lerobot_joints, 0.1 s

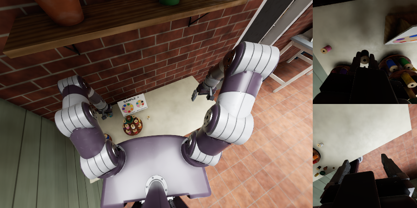R joints 25 14 28 102 0 36 -25, 386 -340 1131, 0 0 -100, 0 -100 0, 94. L joints 23 50 34 79 0 16 -21, 430 341 919, 1 0 -100, 4 -100 0, 26. Torso joints 884. Base. Camera 11 -7 1743, 50 -5 -86, -10 -100 0
{"right_j1.pos": 25.0, "right_j2.pos": 14.2, "right_j3.pos": 27.8, "right_j4.pos": 102.3, "right_j5.pos": 0.0, "right_j6.pos": 35.7, "right_j7.pos": -25.0, "right_grip.pos": 100, "left_j1.pos": 22.5, "left_j2.pos": 49.7, "left_j3.pos": 34.1, "left_j4.pos": 79.3, "left_j5.pos": 0.4, "left_j6.pos": 16.0, "left_j7.pos": -20.7, "left_grip.pos": 27, "t1.pos": 883.5, "forward.pos": 0.0, "left.pos": 0.0, "turn_left.pos": 0.0}

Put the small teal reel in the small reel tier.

{"right_j1.pos": 25.0, "right_j2.pos": 14.2, "right_j3.pos": 27.8, "right_j4.pos": 102.3, "right_j5.pos": 0.0, "right_j6.pos": 35.7, "right_j7.pos": -25.0, "right_grip.pos": 100, "left_j1.pos": 27.9, "left_j2.pos": 42.1, "left_j3.pos": 37.7, "left_j4.pos": 87.7, "left_j5.pos": -0.9, "left_j6.pos": 12.1, "left_j7.pos": -24.2, "left_grip.pos": 17, "t1.pos": 883.5, "forward.pos": 0.0, "left.pos": 0.0, "turn_left.pos": 0.0}
